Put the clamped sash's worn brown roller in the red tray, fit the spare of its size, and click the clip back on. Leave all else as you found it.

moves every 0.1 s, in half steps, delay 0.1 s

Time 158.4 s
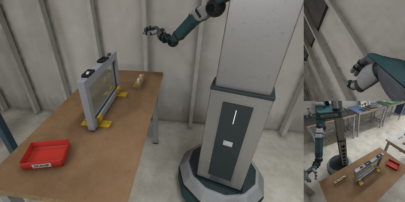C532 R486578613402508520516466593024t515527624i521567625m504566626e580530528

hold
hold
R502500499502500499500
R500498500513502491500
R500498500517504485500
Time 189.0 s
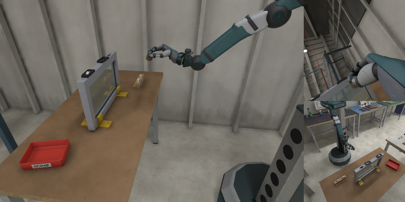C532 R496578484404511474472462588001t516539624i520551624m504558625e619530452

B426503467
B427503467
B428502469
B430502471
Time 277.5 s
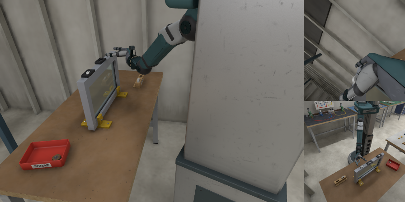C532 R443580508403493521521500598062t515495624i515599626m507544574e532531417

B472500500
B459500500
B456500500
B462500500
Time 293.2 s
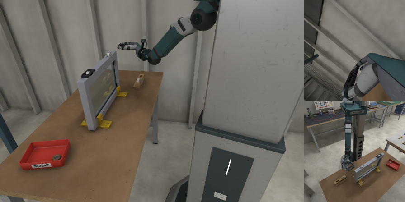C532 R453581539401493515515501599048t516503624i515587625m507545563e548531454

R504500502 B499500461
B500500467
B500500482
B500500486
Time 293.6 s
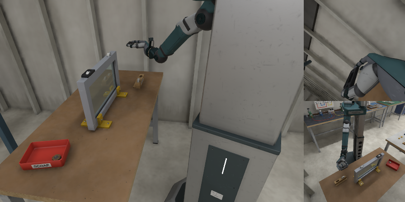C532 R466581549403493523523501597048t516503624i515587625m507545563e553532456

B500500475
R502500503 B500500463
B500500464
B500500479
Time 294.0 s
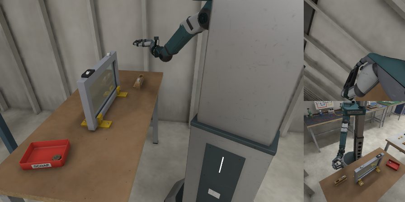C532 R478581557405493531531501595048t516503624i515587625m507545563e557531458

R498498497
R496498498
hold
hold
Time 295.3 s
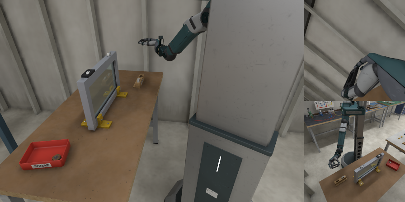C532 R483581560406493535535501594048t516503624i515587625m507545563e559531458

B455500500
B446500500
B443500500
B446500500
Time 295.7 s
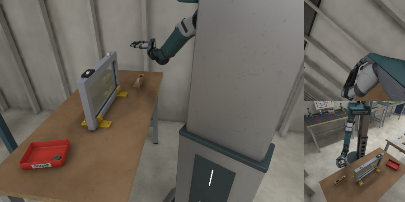C532 R471581544406493534534501594048t516503624i515587625m507545563e548531444

B453500500
B464500500
B479500500
B493500504
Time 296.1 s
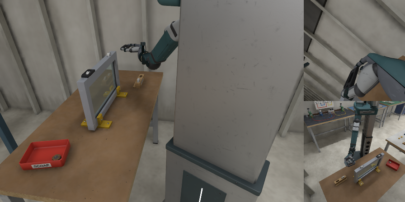C532 R460581530406493534535501594048t516503624i515587625m507545563e536531428

B500500518
R501500502 B501500535
R494498495 B500500544
B500500539
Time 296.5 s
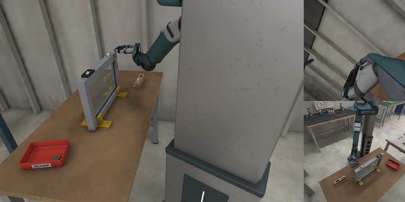C532 R449581522404493528528501596048t516503624i515587625m507545563e532531426

B500500524
R505502504
R505500504
hold
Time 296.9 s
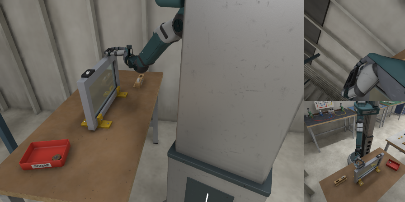C532 R440581515403493522522501598048t516503624i515587625m507545563e527531424

hold
hold
hold
hold
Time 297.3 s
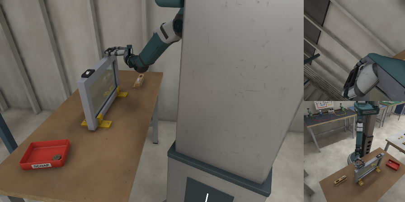C532 R440581515403493522522501597048t516503624i515587625m507545563e528531424

hold
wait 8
B501500502
B502500506
B502500508
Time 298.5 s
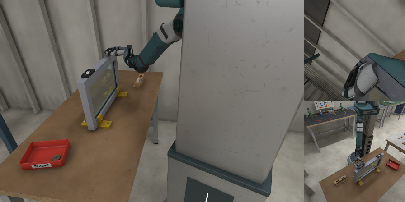C532 R440581515403493522522501598048t516503624i515587625m507545563e528531424

hold
hold
hold
hold
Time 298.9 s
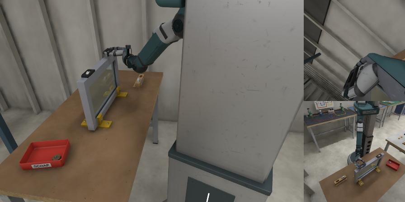C532 R438581514402493521521501598048t516503624i515587625m507545563e527531424

hold
hold
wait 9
R500504500e500504500
R500510500e500510500
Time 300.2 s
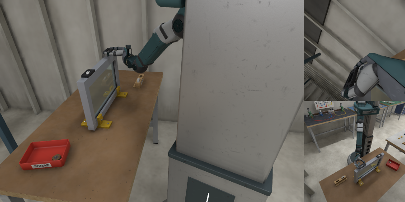C532 R438581514402493521521501598048t516503624i515587625m507545563e527531424

R500512500e500514500
hold
hold
hold
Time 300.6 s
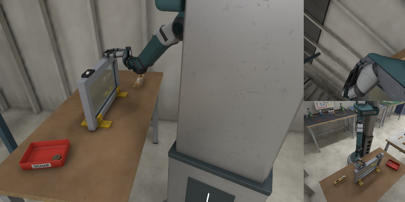C532 R438583514402493521521501598048t516503624i515587625m507545563e527533424

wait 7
B499500499
hold
hold
hold
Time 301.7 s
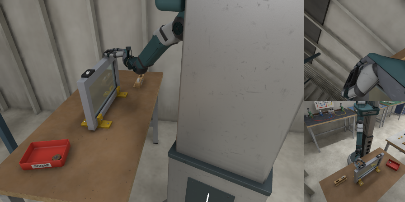C532 R438583514402493521521501598048t516503624i515587625m507545563e527533424

hold
hold
hold
hold
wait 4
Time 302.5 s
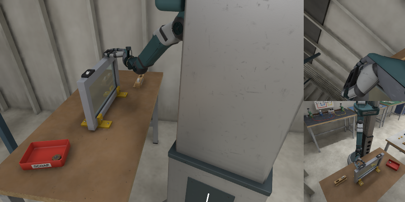C532 R438583514402493521521501598048t516503624i515587625m507545563e527533424

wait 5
B501500500
hold
hold
hold
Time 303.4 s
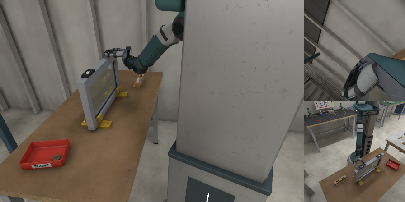C532 R438583515402493521521501598048t516503624i515587625m507545563e527533424

hold
hold
hold
hold
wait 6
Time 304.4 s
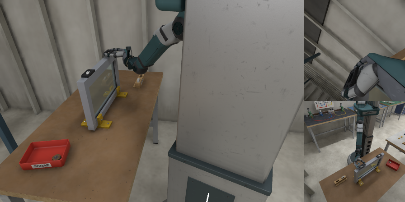C532 R438583514402493521521501598048t516503624i515587625m507545563e527533424

hold
R500502500e500502500
R500506500e500508500
R500510500e500512500
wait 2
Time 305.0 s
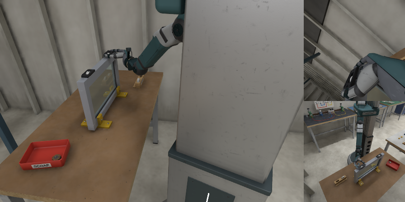C532 R438585514402493521521501598048t516503624i515587625m507545563e527535424

hold
hold
hold
hold
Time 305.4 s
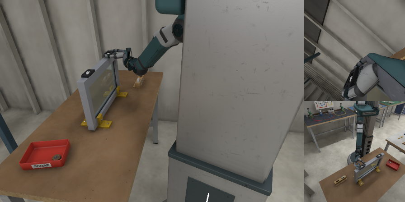C532 R438584515402493521521501598048t516503624i515587625m507545563e527535424

hold
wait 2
R500504500e500504500
R502508499e500508500
R500508500e500508500
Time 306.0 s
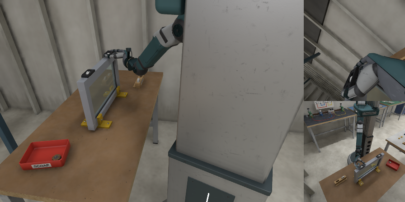C532 R438585514402493521521501598048t516503624i515587625m507545563e527535424

Re500504500
hold
Rt498511501
hold
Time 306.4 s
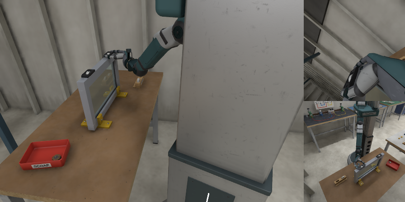C532 R438586514402493521521501598048t517503624i515587625m507545563e527536424

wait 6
Rt499506500i500494500
Rt500501500i500499500
Rt500498500i500502500
Rt500496500i500504500
Ri500503500
Rt499498500
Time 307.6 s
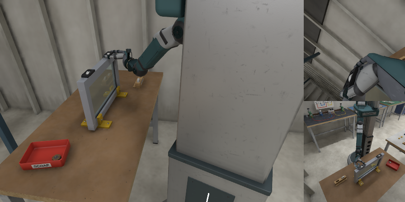C532 R438586514402493521521501598053t518500625i516591625m507545563e527536424

R503500500
hold
Rt498499500
Ri499501500
hold
hold
Rt499501500
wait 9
Rt497500500i499498500m500499503
Rt498509500i500494500m500499511
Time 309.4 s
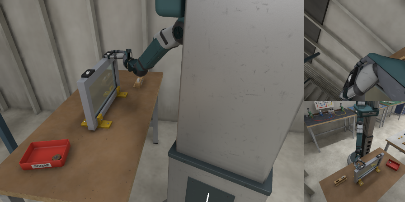C532 R438586514402493521521501598054t517499625i515592625m507545563e528537423

hold
Rt499503500i500495500
Rt499509500i500488500m500500499
Rt499518500i501480499m500500497
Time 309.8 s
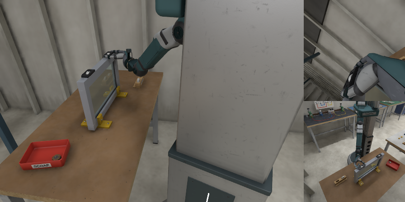C532 R438586514402493521521501598049t517503625i515589625m507544574e528537423

Rt499521500i501479499m500500497
R500500500t499523499i501478498m500500497
Rm500500497
Rm500500497
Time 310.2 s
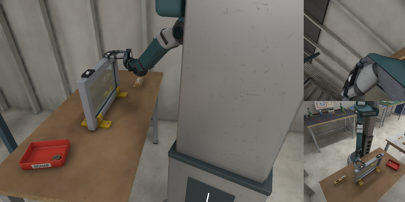C532 R438586514402493521521501598047t517503625i515586625m507544569e528537423

Rm500500497
hold
R500502500i502478498m500500497e500502500
R500508500e500506500
R500510500e498508501
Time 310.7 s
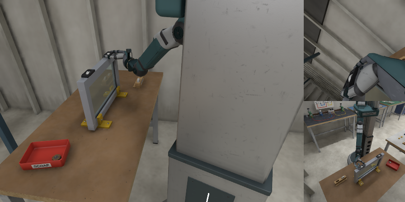C532 R438586514402493521521501598047t517503625i515586625m507544566e528537423

Rm500501498
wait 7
Rt497516500i500484499
Rt499505500i500495500
Rt500499500i500501500
Rt500497500i500503500
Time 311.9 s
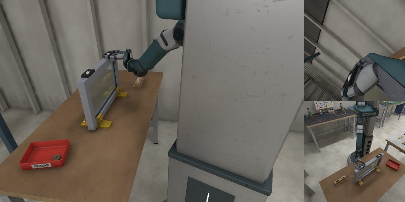C532 R438586514402493521521501598048t519503625i517587626m507545563e528538423

Rt499497500
Ri499502500
hold
Rt497499500
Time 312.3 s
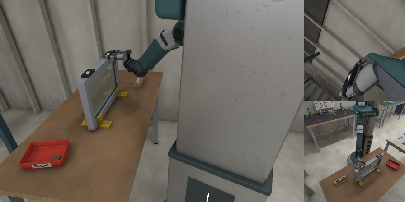C532 R438587514402493521521501598052t521500625i518589626m507545563e528538423

Ri498502500
Rt496499500
hold
Rt496499500
R501498502i498501499e498492501
R500490500t495501500m500499511e498486501
R502490499t496506500i498497500m500499510e498484501
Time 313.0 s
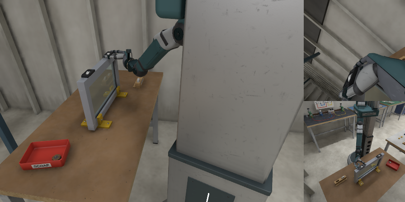C532 R438586514402493521521501598053t519499625i517590626m507545563e528538423

Rt498509501i500493501m500500504e498492501
Rt500500499i500503500m500500503
Rt500498499i500505499
Ri500505499
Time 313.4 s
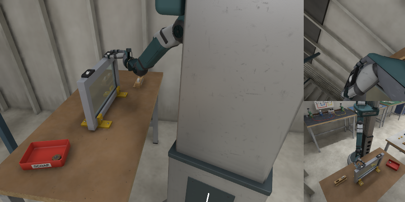C532 R438585514402493521521501598050t515502625i515590626m507543572e528536423

Ri500502500
hold
hold
Ri500499500
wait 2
R500498500
R500496500
R500496500
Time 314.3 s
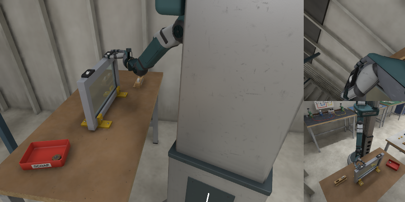C532 R438585514402493521521501598053t515500624i515593625m507543574e528536423

hold
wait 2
Rt500503500i500498500
Rt500507500i500495500
Ri500494500
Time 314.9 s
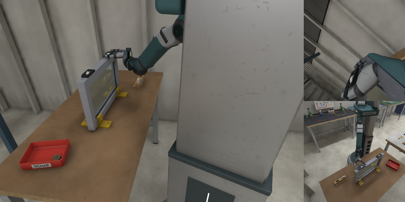C532 R438584514402493521521501598052t515500624i515592625m507543574e528535423

Rt500505501i500497501
Rt500512501i500490501m500500498
Rt501519500i501483500m500500497
Rt501527498i502475498m500500497
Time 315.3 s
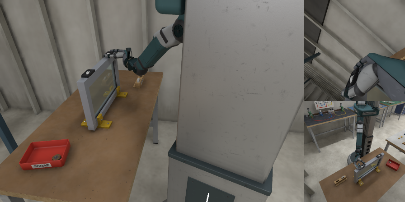C532 R438584514402493521521501598046t516504625i515588626m507543573e528535423

Rt501529497i502473497m500500497
Rt499521496i501482496m500500497
Rt498516497i500488497m500500497
Rt497496501i499509502m500500497
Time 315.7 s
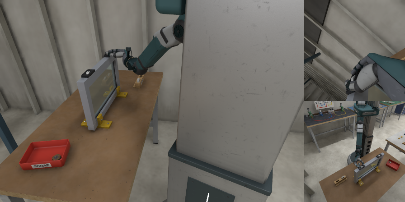C532 R438584514402493521521501598013t519526623i518563624m507544569e528535423

Rt495487502i498516503m500500497
Rt495483502i498518502m500500497
Rt496486501i499513501m500501498
Ri499508500m500501500
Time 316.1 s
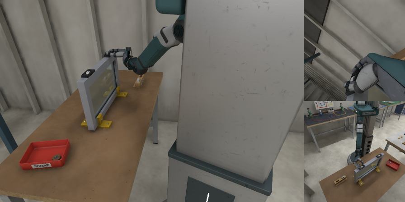C532 R438584515402493521521501598026t519519625i516576626m507544565e528535423

Rt496506500i499493500m500500503
Rt496494500i499504500m500499504
R502506499m500499504
R502510499t497502500i500499500m500500503e498504501
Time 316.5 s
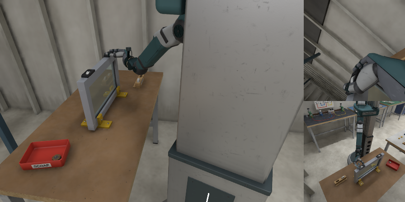C532 R438584515402493521521501598029t518516625i516578626m507544567e528535423

R502514499t497495499i500504499m500500503e502510499
Rt496512499i499488499
Rm500500502
hold
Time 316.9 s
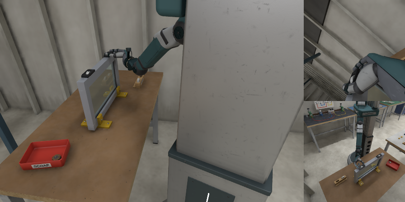C532 R438584515402493521521500598029t520516625i516578626m507543571e528537423

Rt495504500i499497500
Rt495506499i499493499m500500501
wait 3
Ri499495500
Rt495505500
